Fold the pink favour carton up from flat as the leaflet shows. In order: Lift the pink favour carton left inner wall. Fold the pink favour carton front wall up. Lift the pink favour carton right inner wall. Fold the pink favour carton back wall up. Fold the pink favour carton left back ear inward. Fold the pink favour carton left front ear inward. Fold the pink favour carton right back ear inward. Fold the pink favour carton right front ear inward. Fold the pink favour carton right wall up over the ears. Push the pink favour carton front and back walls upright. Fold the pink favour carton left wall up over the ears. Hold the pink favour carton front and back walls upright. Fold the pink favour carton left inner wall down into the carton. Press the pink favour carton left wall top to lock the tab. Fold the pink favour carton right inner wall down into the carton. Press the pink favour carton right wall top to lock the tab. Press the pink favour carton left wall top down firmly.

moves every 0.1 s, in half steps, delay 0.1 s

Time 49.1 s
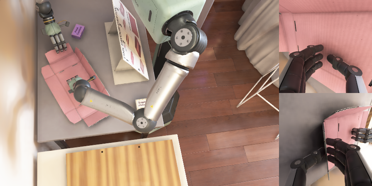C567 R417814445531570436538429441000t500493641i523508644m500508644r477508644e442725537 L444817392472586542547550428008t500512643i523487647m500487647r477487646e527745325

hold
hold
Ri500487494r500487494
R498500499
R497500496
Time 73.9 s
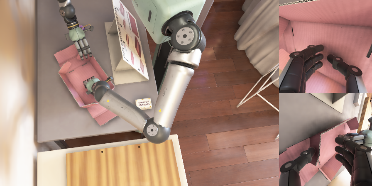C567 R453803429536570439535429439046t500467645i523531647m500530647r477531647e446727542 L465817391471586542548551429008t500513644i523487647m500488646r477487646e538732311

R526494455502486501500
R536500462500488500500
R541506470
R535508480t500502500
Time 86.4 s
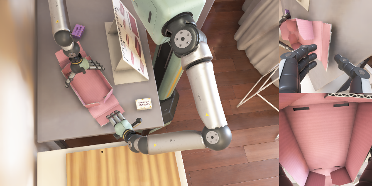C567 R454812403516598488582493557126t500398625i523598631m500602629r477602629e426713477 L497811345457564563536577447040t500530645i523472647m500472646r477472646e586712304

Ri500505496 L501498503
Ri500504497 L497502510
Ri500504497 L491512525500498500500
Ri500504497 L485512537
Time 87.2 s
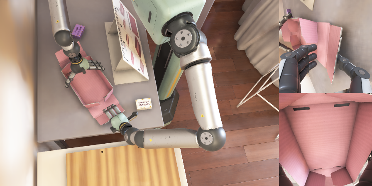C567 R454812402516598488582494557126t500398625i523603628m500602629r477602629e426713477 L491810354455561565535579450041t500530645i523472647m500472646r477472646e582714303

L482456529514500512500
Rt500501501i500501499 L478456534516500513500t500499500
L476458537520500513500
L472462540523500517500t500498500
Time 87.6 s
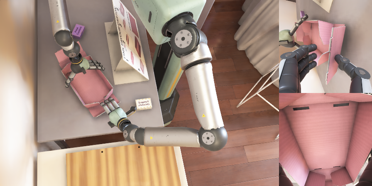C567 R454812403516598488582494557126t500398625i523602629m500602629r477602629e426713477 L486799362450547573527588462041t500531645i523472647m500472646r477472646e583714303

Rt500501501 L471468541524500519500
Ri500501499 L480478534519500515500
L490492519t500499500
hold
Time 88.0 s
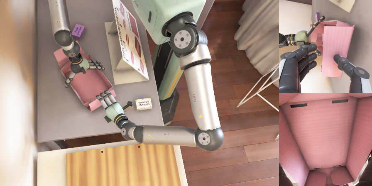C567 R454812403516598488582494557126t500397625i523602628m500602629r477602629e426713477 L482795367446535577520594471038t500527644i523472647m500472646r477472646e581718304

Lt500502501
hold
Lt500503501
R502504501 Lt500504501
R502510501t500501502 Lt500505501
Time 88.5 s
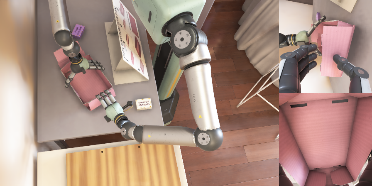C567 R454812403516598488582494557126t500397625i523603628m500602629r477602629e426714477 L482795367446534577519594472037t500527644i523472647m500472646r477472646e581718304

R502516501t500500501m500499501r500496503 L501504503502500501500t500499501i500504500m500503500r500503500
R504520502t500501501i500500501r500492505 L502508501504498502500t500498500i500502500m500501500r500501500
R503520504i500499501m500499500r500489506 L502512501504498502500t500490498i500506499m500505499r500505499
Rt500506504i500493506m500497502r500501499 L504514505504498502500t500479492i500511497m500512497r500512497
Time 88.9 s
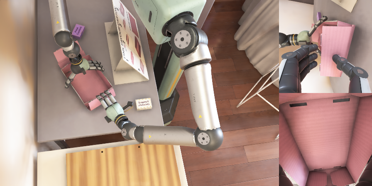C567 R454814402516598488582493558126t500397624i523606626m500601630r477595633e426715476 L483797366445532577518595474028t500521643i523476646m500475646r477475646e581719304

Rt500505504i500489509r500506496 L505516507t500480492i500512497m500513497r500513497
Ri500492507m500501500r500509494 L507518508t500483493i500512497m500510497r500510497
Ri500494505r500501500 L509518505495500497500t500489496i500511497m500508498r500508498
L515518501484500487500i500509498m500506499
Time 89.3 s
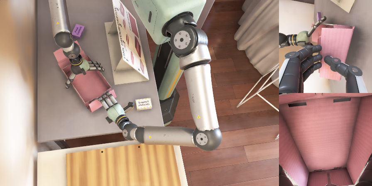C567 R454814402516598488582493557126t500398625i523603628m500602629r477602629e426715476 L484800367445534576520594472000t500502636i523486643m500488643r477488643e581720305

Rt500502502m500497502 L519518499475500482500t500518509i500496504m500494504r500494504
L519520499475500482500t500519509i500492504
L515522506483500489500t500519507i500489504m500492503r500491503
Ri500495504m500499500 L512526511496500498500t500513503i500490501m500492501r500492501
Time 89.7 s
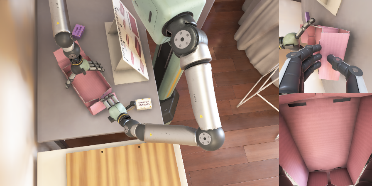C567 R454814402516598488582493557126t500398625i523603628m500600630r477600630e426715476 L488805367449550570529587460016t500516643i523479647m500482647r477482646e582717304

L508522520508500506500t500512502i500494500
L499510531511500508500t500511502i500499499
Rt500503503m500503498 L489496537510500507500t500510502
L482490538t500508501
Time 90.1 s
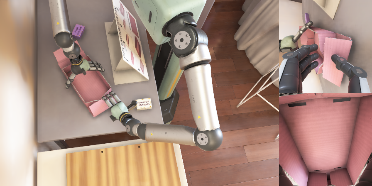C567 R454814402516598489582493557126t500398625i523601629m500600630r477600630e426715476 L488807372447543573525591465032t500526645i523475647m500476647r477476647e581721305

L478488534502500501500t500507501e479508498
Ri500497503m500499501 L476488533
L482492525t500503501
L493498514
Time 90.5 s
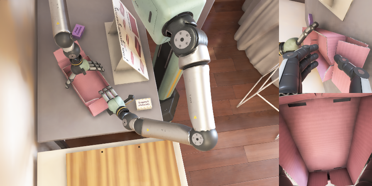C567 R454815402516598488582493557126t500397625i523603628m500601630r477600630e426715476 L484805378447542573525591466036t500529645i523475647m500476647r477476647e577723305

Ri500494505 Lt500501500
Lt500499500
hold
Lt500498500
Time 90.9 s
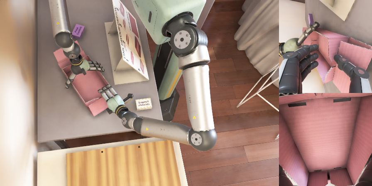C567 R454815402516598488582494557126t500397625i523602628m500601630r477600630e426715476 L484805378447542574525591466035t500528645i523475647m500476647r477476647e577723305

L499498502
Lt500498500
hold
hold
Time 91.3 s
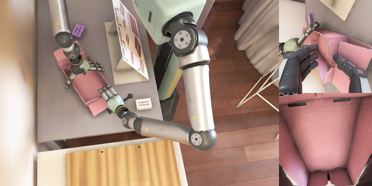C567 R454815402516598488582494557126t500397625i523602628m500601630r477600630e426715476 L484805378447542574525591466033t500526645i523475647m500476647r477476647e577723305

hold
L505488491t500502500i500499500m500498500r500498500
Rt500502502i500496503 L511474479
R501502503t500501501i500499501m500499500 L519468465t500503500
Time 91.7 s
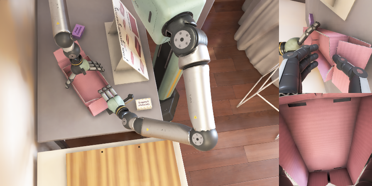C567 R454815402516598488582493557126t500397625i523602629m500601630r477600630e426715476 L485802376447542573525591466034t500526645i523475647m500475647r477475647e579721304

R501496503t500501500i500501500m500501500 L525470452
R501492503t500501500i500501499m500501499 L531484442t500505500i500497500m500498500r500498500
R501488503t500499500m500501500 L532500440498500499500t500503500i500499500m500499500r500499500
R501490503t500499500 L529516450t500504500i500496500m500496500r500496500
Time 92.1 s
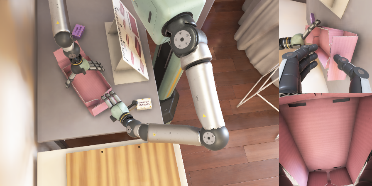C567 R454813402516598488582493557126t500397625i523602629m500602629r477600630e426714477 L491799362447543573525590465039t500530645i523473647m500473647r477473647e586713304

L520522466498502499500
L511516483
hold
L502500501
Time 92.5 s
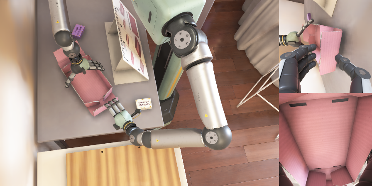C567 R454813402516598488582493557126t500397624i523602629m500602630r477600630e426714477 L493802358448543573525590465044t500532645i523470647m500470647r477470647e587713304

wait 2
Rt500501501
L498498504
R500500504 L497500505
Ri500502499
